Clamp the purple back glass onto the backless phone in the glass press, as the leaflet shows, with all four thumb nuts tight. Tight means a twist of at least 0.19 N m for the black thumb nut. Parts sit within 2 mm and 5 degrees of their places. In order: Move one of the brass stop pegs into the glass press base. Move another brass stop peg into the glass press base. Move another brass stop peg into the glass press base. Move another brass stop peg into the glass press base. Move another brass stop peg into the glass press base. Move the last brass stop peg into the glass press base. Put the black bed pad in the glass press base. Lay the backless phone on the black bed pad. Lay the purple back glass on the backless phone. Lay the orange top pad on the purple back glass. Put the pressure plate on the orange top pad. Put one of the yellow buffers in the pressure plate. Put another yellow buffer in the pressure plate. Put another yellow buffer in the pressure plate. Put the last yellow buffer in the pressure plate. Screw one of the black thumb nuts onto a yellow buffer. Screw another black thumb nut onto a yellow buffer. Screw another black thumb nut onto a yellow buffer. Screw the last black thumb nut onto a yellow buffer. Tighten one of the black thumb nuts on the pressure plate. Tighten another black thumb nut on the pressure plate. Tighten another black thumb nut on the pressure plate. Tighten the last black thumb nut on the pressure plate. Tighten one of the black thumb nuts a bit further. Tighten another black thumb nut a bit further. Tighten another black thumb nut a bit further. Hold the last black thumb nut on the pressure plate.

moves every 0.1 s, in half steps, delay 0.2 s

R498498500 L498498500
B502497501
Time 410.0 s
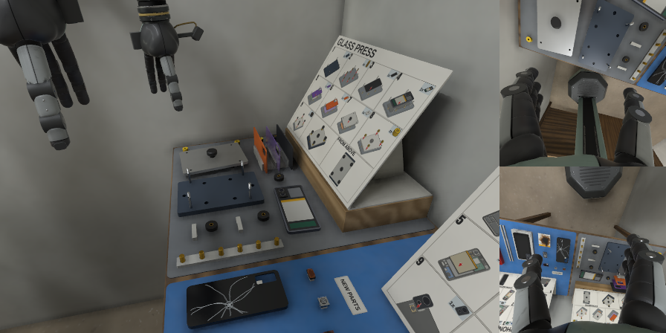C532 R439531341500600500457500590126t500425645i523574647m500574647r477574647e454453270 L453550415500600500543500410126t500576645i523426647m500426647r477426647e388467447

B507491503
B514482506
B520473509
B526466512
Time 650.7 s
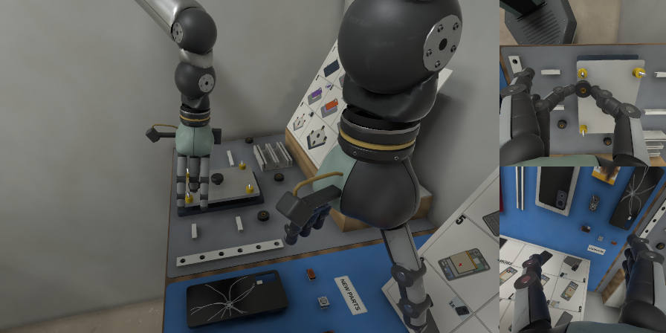C532 R526567308500600500443500582126t500425645i523574647m500574647r477574647e541464243 L465593390485599498490500600019t500520644i523422645m500483646r477422645e431482433

L488500497
L489502495
L489502495
L492504498
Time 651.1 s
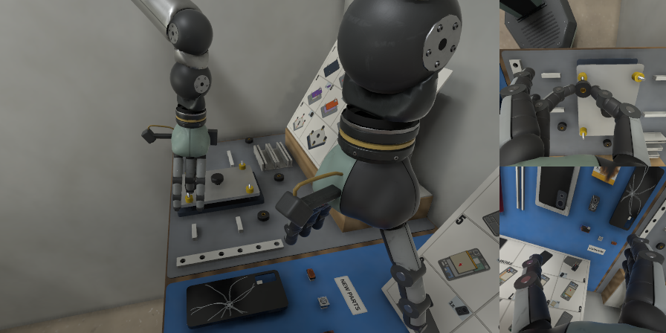C532 R525567308500600500443500582126t500425645i523574647m500574647r477574647e541464243 L463594390485599498490500600019t500520644i523422645m500483646r477422645e430482434

L494506499
L496506499
L496508499
L497508497
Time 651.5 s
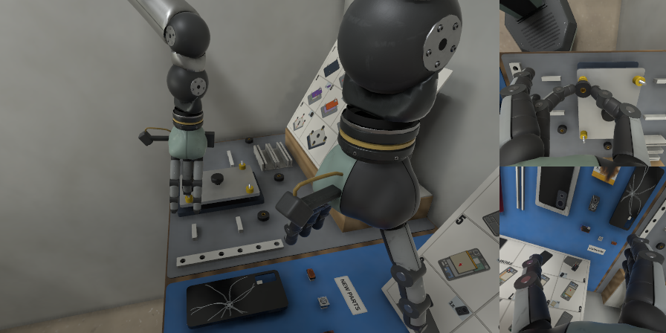C532 R525567308500600500443500582126t500425645i523574647m500574647r477574647e541464243 L461594389485599498490500600019t500520644i523422645m500483646r477422645e429483434

L498508498
L500506500
L498502500500500498500
hold
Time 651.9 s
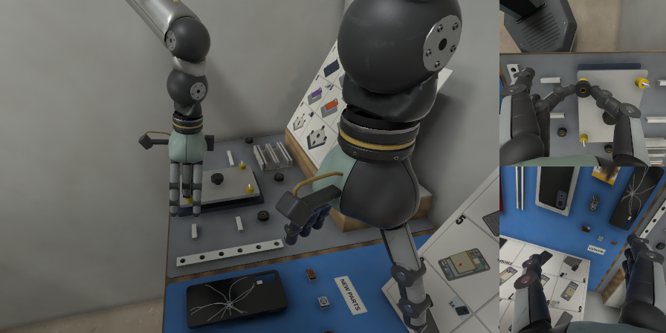C532 R525567308500600500443500582126t500425645i523574647m500574647r477574647e541464243 L461597389485599498490500600019t500520644i523422645m500483646r477422645e430484434

hold
Lt500492497m500510496
Lt500497499m500504499
Lt500501500m500499500
hold
Lt500501500m500499500
Lt500501500m500499500
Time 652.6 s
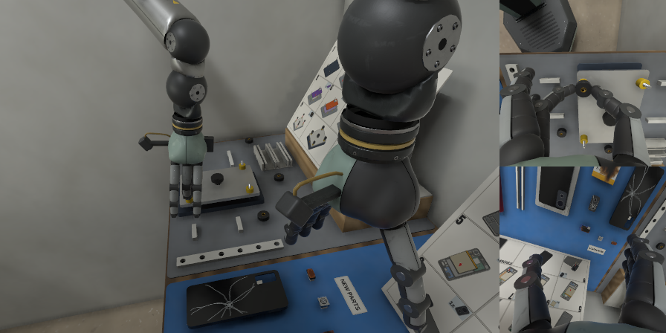C532 R525567308500600500443500582126t500425645i523574647m500574647r477574647e541464243 L461597389486599498490500600023t500522645i523422645m500482646r477422645e429485434

Lt500503500m500497500
Lt500507500i500492496m500493500r500492496
Li500486492m500493500r500486492
Lt500504500i500486492r500484491
Li500487491r500487491
Li500488491r500488491
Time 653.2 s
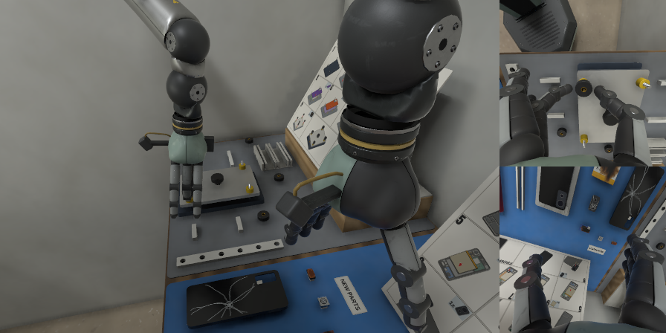C532 R526567308500600500443500582126t500425645i523574647m500574647r477574647e541464243 L461597389486599498490500600035t500528645i523413641m500475646r477414641e429485434

Li500490492m500499500r500491493
hold
hold
L498494500r500499499
